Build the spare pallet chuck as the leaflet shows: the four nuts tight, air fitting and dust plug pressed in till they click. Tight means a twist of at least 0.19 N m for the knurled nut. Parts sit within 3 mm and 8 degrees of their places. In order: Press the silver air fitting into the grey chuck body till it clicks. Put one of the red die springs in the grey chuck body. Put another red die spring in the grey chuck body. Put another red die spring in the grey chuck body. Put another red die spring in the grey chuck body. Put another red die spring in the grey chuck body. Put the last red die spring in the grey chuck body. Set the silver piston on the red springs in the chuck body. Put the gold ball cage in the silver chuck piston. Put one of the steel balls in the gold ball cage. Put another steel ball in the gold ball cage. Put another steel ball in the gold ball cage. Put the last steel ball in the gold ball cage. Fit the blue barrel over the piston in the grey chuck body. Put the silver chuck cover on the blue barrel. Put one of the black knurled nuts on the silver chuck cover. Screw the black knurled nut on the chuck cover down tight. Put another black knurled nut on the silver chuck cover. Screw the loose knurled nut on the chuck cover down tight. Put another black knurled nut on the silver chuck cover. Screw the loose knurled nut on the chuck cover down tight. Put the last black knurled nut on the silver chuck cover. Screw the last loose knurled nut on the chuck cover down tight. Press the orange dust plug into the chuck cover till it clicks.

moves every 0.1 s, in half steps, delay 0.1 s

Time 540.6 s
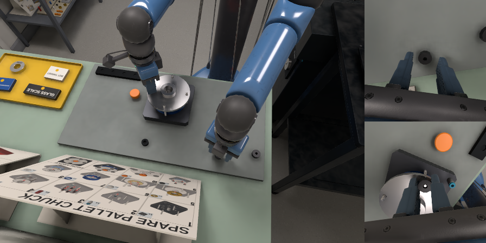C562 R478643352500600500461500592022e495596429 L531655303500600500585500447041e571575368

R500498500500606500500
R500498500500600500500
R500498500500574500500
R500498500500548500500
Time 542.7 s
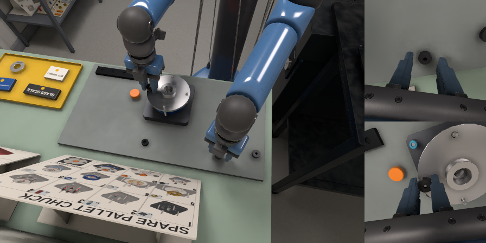C562 R478643352500600500595500470022e495596429 L531655303500600500585500447041e571575368

R500500500500552500500
R500500500500562500500
R500500500500492500500
hold
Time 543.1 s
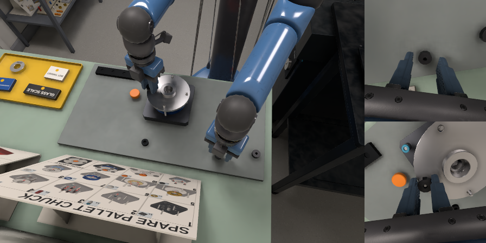C562 R478643352500600500582500443023e495596429 L531655303500600500585500447041e571575368

hold
hold
hold
R500500500500526500500 L500508500500494500500
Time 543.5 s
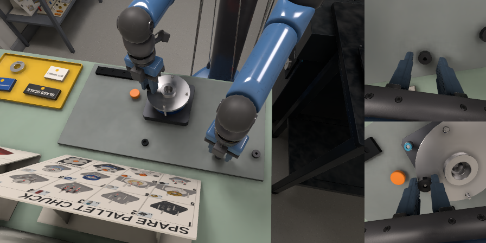C562 R478643352500600500590500455022e495596429 L531655303500600500585500447041e571575368

R500500500500556500500 L500518500500490500500
R500500500500568500500 L500522500500490500500
R502500501500570500500 L500520500500490500500
R502500501500572500500
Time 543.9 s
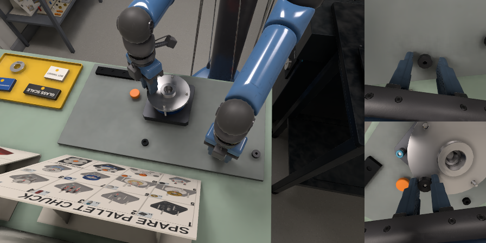C562 R478643352500600500571500429023e495596429 L531658303500600500588500452041e570574367

R502500501500566500508 L501502503500498500469
R500500500500540500500
R500498500500514500500 L500500500
hold
